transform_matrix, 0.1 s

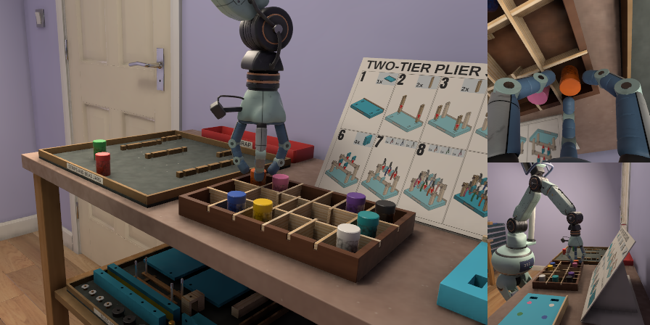R 499 -43 57, 0 0 -100, 50 87 0, 42, tips 0 -29 146, 25 15 146, -25 15 147. Base. Camera 84 -712 280, 48 84 -26, 87 -49 4
matrix: -0.866 0.500 -0.002 0.499 0.500 0.866 0.000 -0.043 0.001 -0.001 -1.000 0.057; gripper: 0.042; thumb: 0.000 -0.029 0.146; index: 0.025 0.015 0.146; middle: -0.025 0.015 0.147
base: 0.000 0.000 0.000

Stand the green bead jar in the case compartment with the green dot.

matrix: -0.866 0.500 -0.001 0.499 0.500 0.866 0.000 -0.043 0.001 -0.001 -1.000 0.068; gripper: 0.043; middle: -0.025 0.015 0.146
